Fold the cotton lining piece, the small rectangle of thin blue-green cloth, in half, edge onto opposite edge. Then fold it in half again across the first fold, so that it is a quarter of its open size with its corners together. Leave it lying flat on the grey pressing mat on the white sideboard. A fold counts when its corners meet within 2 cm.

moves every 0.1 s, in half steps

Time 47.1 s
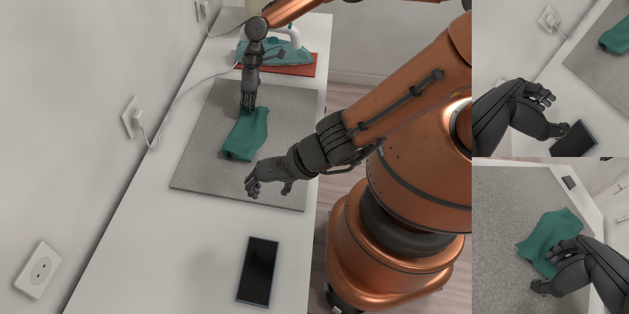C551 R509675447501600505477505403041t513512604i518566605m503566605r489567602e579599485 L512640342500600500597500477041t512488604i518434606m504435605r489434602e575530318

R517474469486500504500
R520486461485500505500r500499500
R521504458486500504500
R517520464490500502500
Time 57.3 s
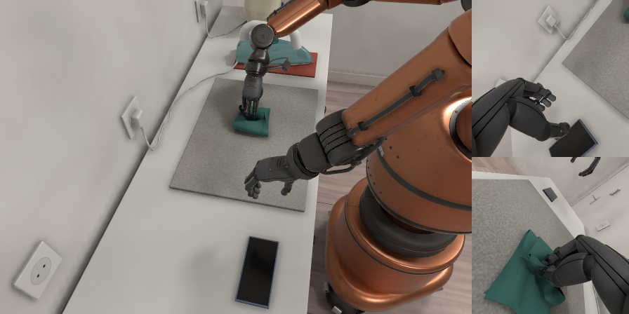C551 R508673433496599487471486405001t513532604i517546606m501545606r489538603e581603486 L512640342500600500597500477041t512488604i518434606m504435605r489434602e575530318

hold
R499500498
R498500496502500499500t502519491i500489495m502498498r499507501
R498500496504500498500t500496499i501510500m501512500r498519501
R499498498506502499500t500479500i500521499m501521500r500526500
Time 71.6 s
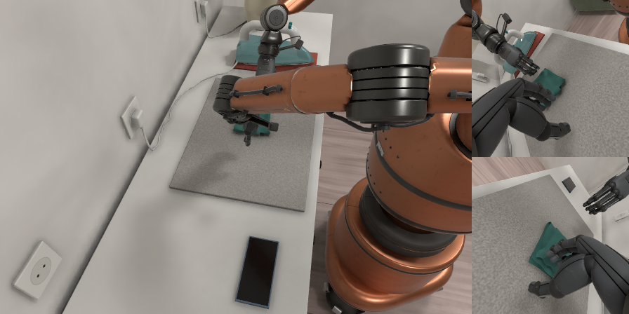C551 R520667451502600508471509405048t513509605i518569605m504569605r489570602e587584495 L504654392497600492471491405041t512488604i518434605m504434605r489434602e546568331

R513446520 L520460435
R516454526 L521464434
R516462528 L522470436
R516472526 L519478444
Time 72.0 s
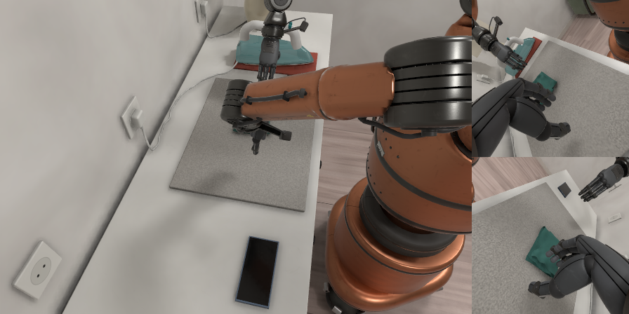C551 R523656456502600508470508405048t513509605i517569605m503569605r489570602e592577498 L509646378497600492471491405041t512488604i518434605m504434605r489434602e552560320

R511480521 L516486456
R506490513 L509492476
hold
hold
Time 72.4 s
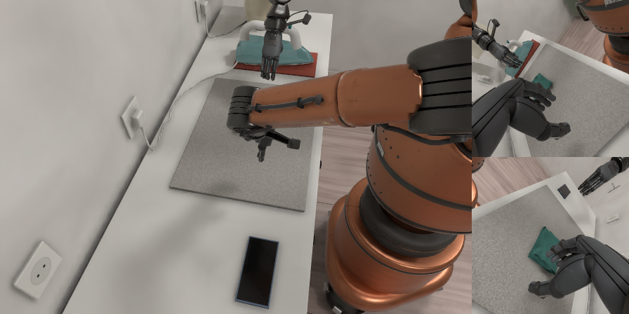C551 R525654459502600508471508405048t513509605i517569605m503569605r489570602e595576500 L511644372497600492471492405041t512488604i518434605m504434605r489434602e555557316

hold
hold
hold
hold
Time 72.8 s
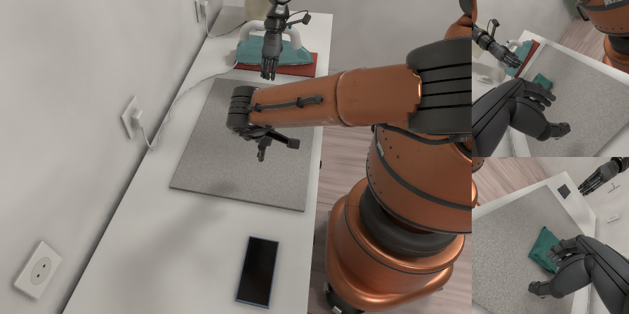C551 R524654459502600508471508405048t513509605i517569605m503569605r489570602e594576500 L511645372497600492471492405041t512488604i518434605m504434605r489434602e555557316

hold
hold
hold
hold
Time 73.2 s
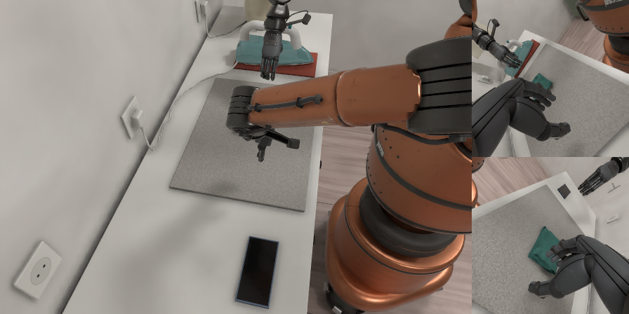C551 R524654459502600508471508405048t513509605i517569605m503569605r489570602e594576500 L511645372497600492471491405041t512488604i518434605m504434605r489434602e555557316

done
